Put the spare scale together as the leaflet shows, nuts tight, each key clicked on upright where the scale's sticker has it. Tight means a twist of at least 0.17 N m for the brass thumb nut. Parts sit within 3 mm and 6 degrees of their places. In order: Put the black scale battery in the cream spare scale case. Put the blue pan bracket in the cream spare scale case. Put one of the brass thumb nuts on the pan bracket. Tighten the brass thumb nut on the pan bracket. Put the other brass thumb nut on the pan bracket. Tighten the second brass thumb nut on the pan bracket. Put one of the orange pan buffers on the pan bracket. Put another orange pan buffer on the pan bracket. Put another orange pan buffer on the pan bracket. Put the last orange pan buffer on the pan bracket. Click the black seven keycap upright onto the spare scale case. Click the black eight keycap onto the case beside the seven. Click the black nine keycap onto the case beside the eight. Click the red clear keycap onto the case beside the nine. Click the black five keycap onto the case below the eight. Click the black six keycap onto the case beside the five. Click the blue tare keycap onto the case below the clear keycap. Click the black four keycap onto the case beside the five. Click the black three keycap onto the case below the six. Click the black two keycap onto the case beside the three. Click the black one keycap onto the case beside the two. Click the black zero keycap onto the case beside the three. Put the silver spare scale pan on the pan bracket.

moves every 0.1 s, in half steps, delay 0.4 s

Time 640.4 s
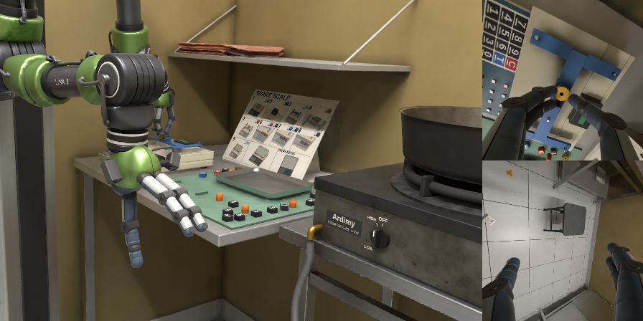C512 R474568426545581462562441448126t500425646i512574647m488574647e394511492 L431576712500600500546500589014t500516645i512485647m488484646e424511611

L500500500500660498500t500495498i500504499m500504498
L500500500500666496500t500495498
L500498496499666496500t500495498i500504499m500503499
L500498496499666496500i500504499
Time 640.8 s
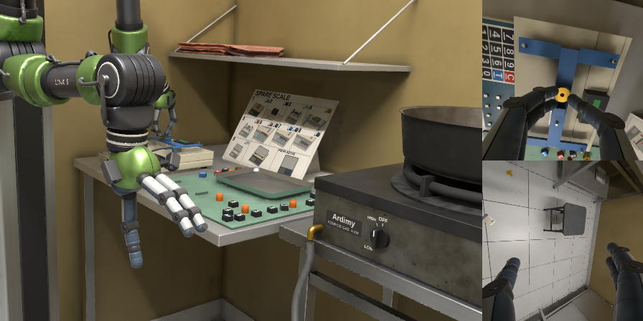C512 R474568426545581462562441448126t500425646i512574647m488574647e394511492 L431577712499600500583501555013t500515646i512485646m488485647e422509617

L502498496498664498500
L502496496496658498500
L502492498496620498500t500499500i500502500m500501500
L504486499496568500500t500503501i500498500m500498500
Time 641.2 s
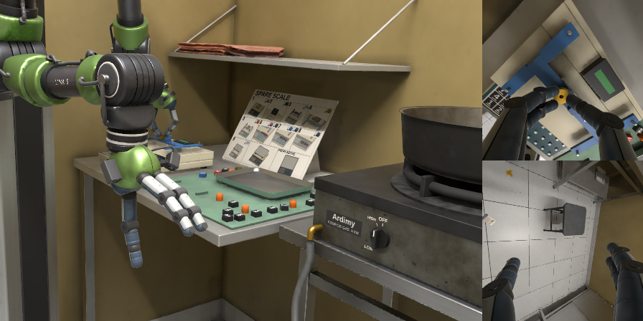C512 R474568426545581462562441448126t500425646i512574647m488574647e394511492 L431577712499600501596501471010t500513644i512487646m488487646e420502632

L502486500498490500500t500506501i500496500m500497500
L502490500500422502500t500506501m500497500
L498496498500372500500
L498498498500348500500
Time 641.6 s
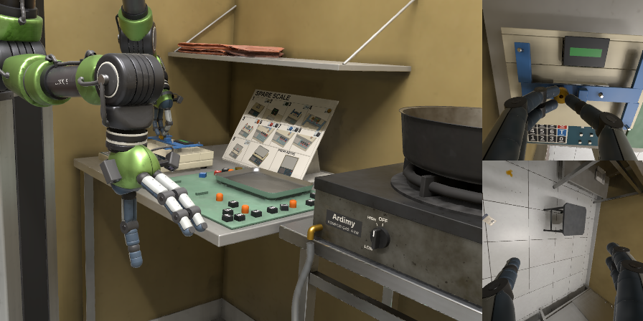C512 R474567426545581462562441448126t500425646i512574647m488574647e394511492 L431576712501600500555500417009t500512644i512487646m488485646e422495643

L500498498500340498500
L500498498500336498500
L502498500502336498500
L500498500502334498500
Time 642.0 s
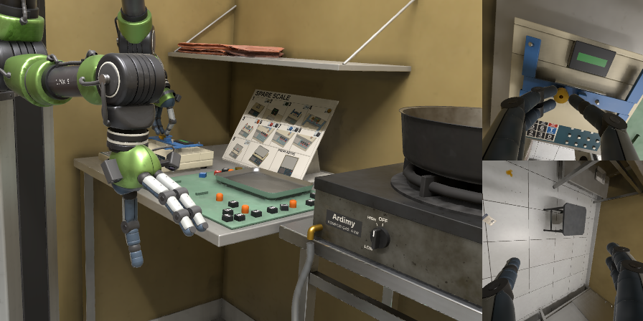C512 R474568426545581462562441448126t500425646i512574647m488574647e394511492 L431576712499600500583501444018t500518645i512483646m488483646e421498639

L500496500504338499500
L500496500504344499500t500499500i500501500m500501500
L500498502506380499500
L502504502506426499500i500500501
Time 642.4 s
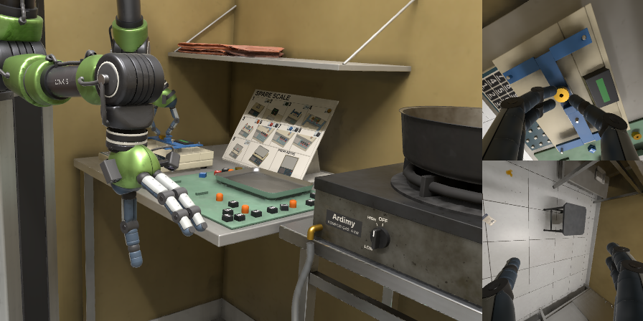C512 R474567426545581462562441448126t500425646i512574647m488574647e394511492 L431576712499600499596502527018t500518645i512483646m488483646e421506624

L500506500504496500500t500499500i500501500m500501500
L500506498502562500500t500495498i500504499m500504499
L500502498500612500500t500499500i500502500m500501500
L500500498502642498500t500496499i500504499m500503499
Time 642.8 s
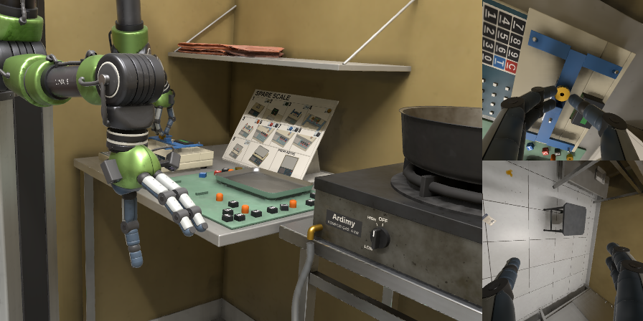C512 R474568426545581462562441448126t500425646i512574647m488574647e394511492 L430576712500600499551501586017t500517645i512484646m488483646e423511612

L500500498502656498500t500497499
L502498498500662496500i500504499m500503499
L500498498500664498500t500497499
L500498496498664498500
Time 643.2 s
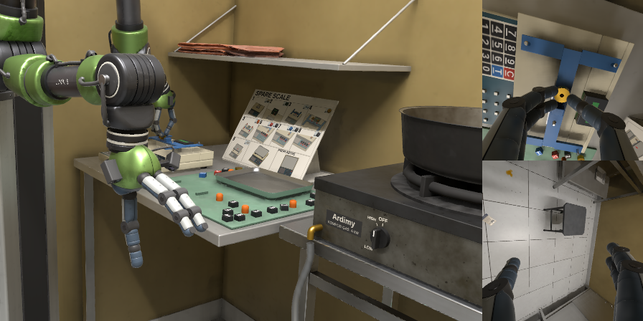C512 R474568426545581462562441448126t500425646i512574647m488574647e394511492 L430577712499600499579501561013t500515645i512485646m488485646e422510616

L500500498498666498500
L500500498496664498500
L502496496496638498500t500499500i500502499m500501500
L502490496496592500500t500501501i500499500m500499501
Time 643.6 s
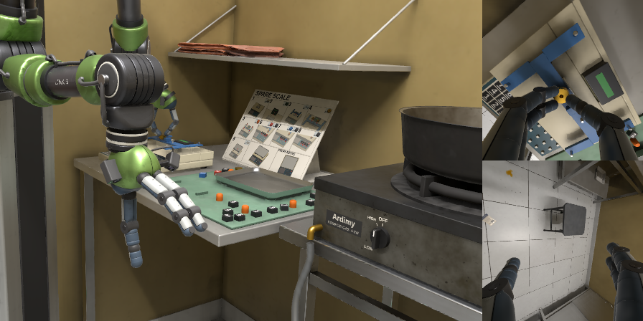C512 R474568426545581462562441448126t500425646i512574647m488574647e394511492 L430577712499600501598501480010t500513644i512486646m488487645e420503630

L502488496t500505502i500497501m500497501
Li500496500m500497500
Lt500504501m500497500
Lt500502500i500498500m500498500
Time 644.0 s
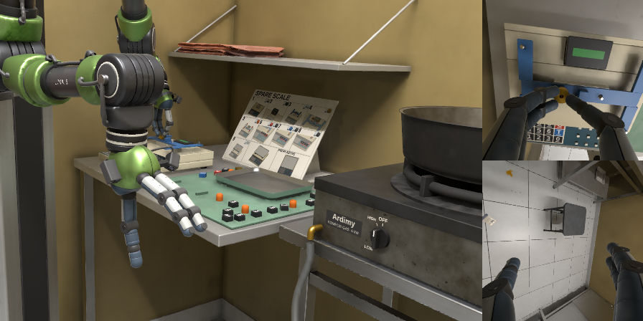C512 R474567426545581462562441448126t500425646i512574647m488574647e394511492 L431577711501600500557500418010t500513644i512486646m488486646e422495643

L498496498
hold
hold
L500500500500452500500
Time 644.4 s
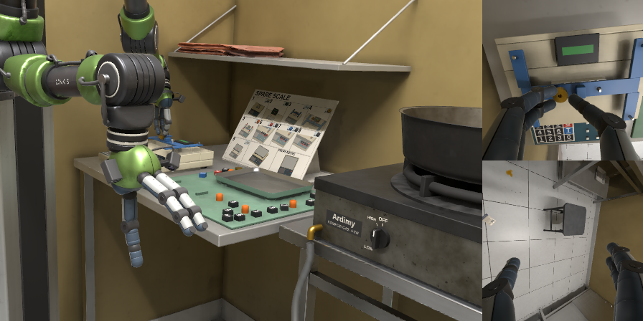C512 R474568426545581462562441448126t500425646i512574647m488574647e394511492 L431576711500600500550500414018t500518646i512483646m488483646e423495644

L500500500502404500500
L500500500502362500500
L498498500500344498500
L500498498500338496500
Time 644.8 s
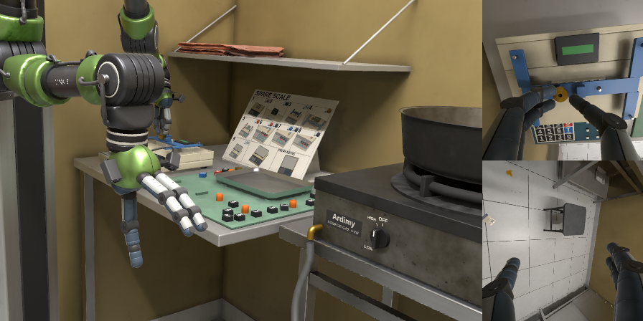C512 R474567426545581462562441448126t500425646i512574647m488574647e394511492 L431575711500600500553500415019t500518645i512482646m488482647e423495643

L500498498500336496500
L502498498502336498500
L500496500502336498500
L500496500504340499500
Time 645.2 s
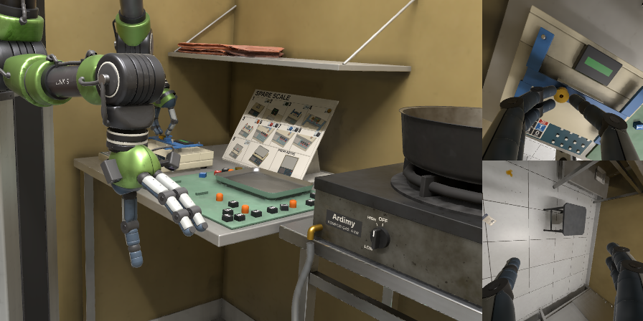C512 R474568426545581462562441448126t500425646i512574647m488574647e394511492 L431576712499600500594501465019t500518645i512482646m488482647e421500635

L500494500504346499500t500498500i500502500m500502500
L502500502506384499500i500501500
L504506502
L502508500504504500500t500498500i500501500m500502500
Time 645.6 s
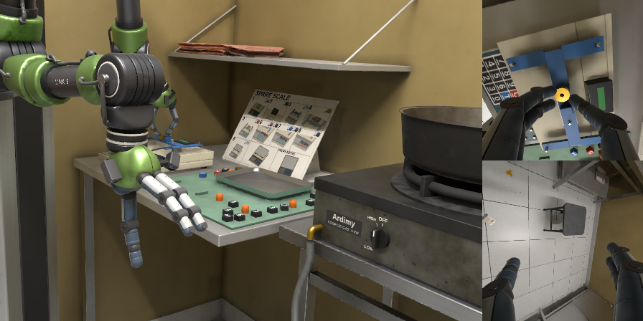C512 R474567426545581462562441448126t500425646i512574647m488574647e394511492 L430576712499600498582502558019t500518645i512482646m488482647e422509617

L502506498502568500500t500494498i500505499m500504499
L500502498500616500500t500498500i500501500m500501500
L498500498500644500500t500495498i500503499m500503499
L498500498500658498500t500497499i500504499
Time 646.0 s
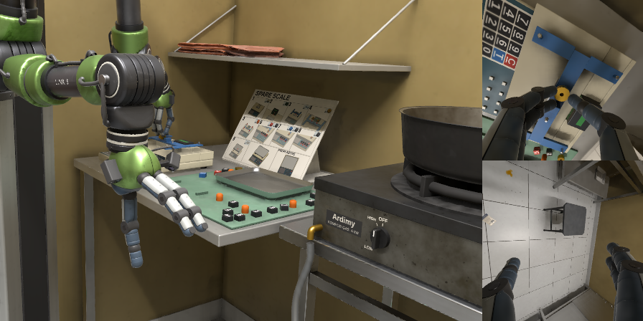C512 R474568426545581462562441448126t500425646i512574647m488574647e394511492 L431576712500600500545500589016t500517645i512483646m488484646e424511611

L500500498500664498500t500496499m500503499
L500498498499664496500t500496499
L500498496499664496500i500504499m500503499
L500498498498664498500t500495498
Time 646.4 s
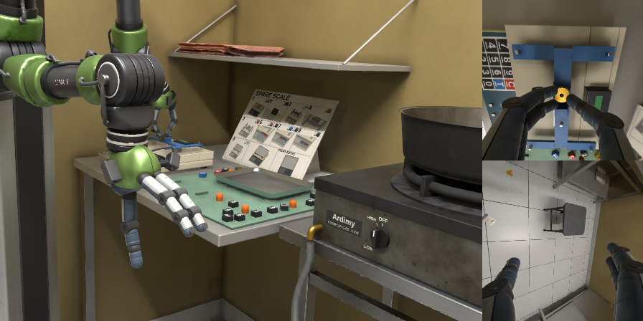C512 R474568426545581462562441448126t500425646i512574647m488574647e394511492 L431577712498600500591502541010t500513644i512485646m488487646e422508619

L500498498498664498500i500505499m500504499
L502494496496634500500t500496499i500504499m500503499
L502488496496588500500t500502501i500501500m500499500
L504488499496514500500t500507502i500497500m500496500
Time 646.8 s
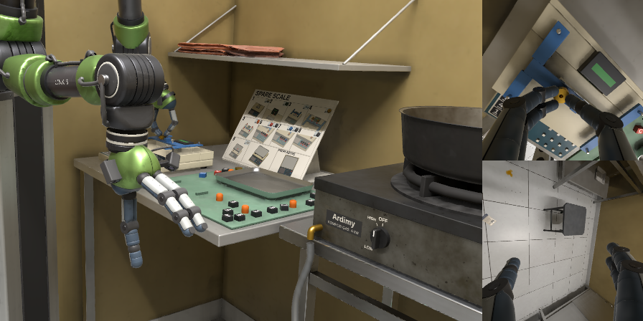C512 R474568426545581462562441448126t500425646i512574647m488574647e394511492 L431577711499600501590501457009t500512644i512486646m488487646e421501634

L502490500498440500500t500509502i500496500m500496500
L502492500500384500500m500497500
L500496498500352500500
L500498498500340500500
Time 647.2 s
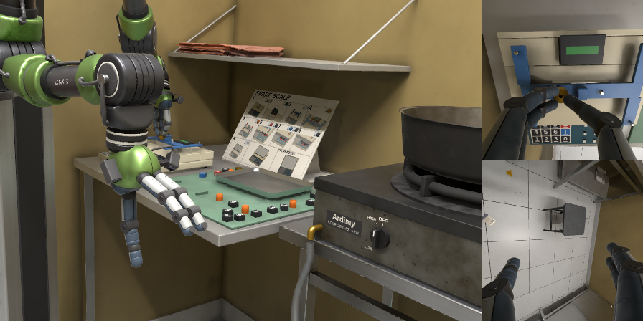C512 R474567426545581462562441448126t500425646i512574647m488574647e394511492 L431576711501600500554500416010t500512644i512486646m488485646e423495643

L500498500500336498500
L500498500500336498500
L500498500502334498500
L500498500502338498500
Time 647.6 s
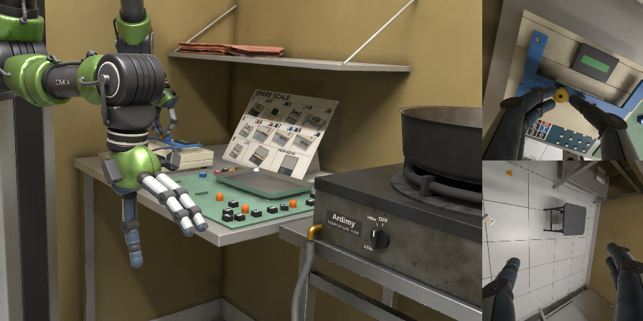C512 R474568426545581462562441448126t500425646i512574647m488574647e394511492 L431576712499600500594501467019t500518645i512482646m488482646e421502633

L500498500504342499500
L500500502506366499500
L500504502506410499500t500496499i500502500m500502500
L500508502504472500500t500498500
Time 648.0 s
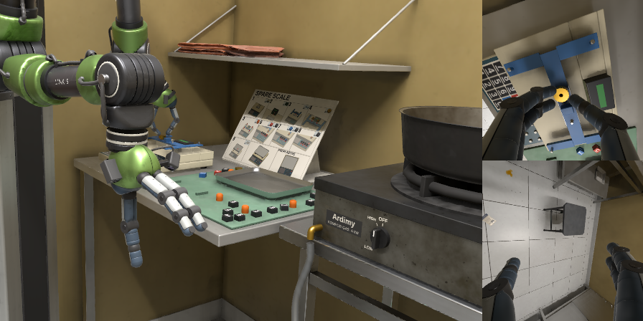C512 R474567426545581462562441448126t500425646i512574647m488574647e394511492 L431576712499600498591502541019t500518645i512482646m488482646e421507622

L500506500502544500500i500501500m500501500
L500504500502598502500
L500500500502636500500t500498500i500501500m500501500
L500500500502652498500t500495498i500504499m500504499
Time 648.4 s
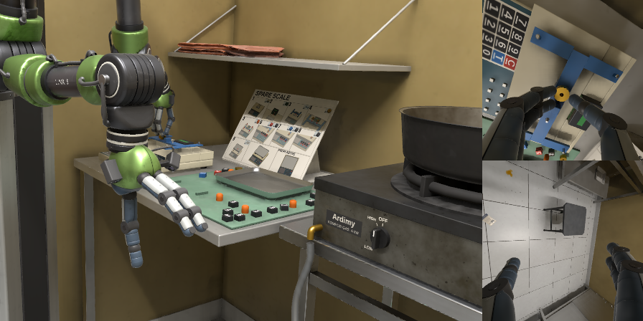C512 R474568426545581462562441448126t500425646i512574647m488574647e394511492 L431577712500600500546500589016t500516645i512483646m488483646e424511611

L502498500500660496500
L502496498500664496500t500495498i500504499
L500496498498664498500t500496499i500504499
L500496498498666498500m500503499
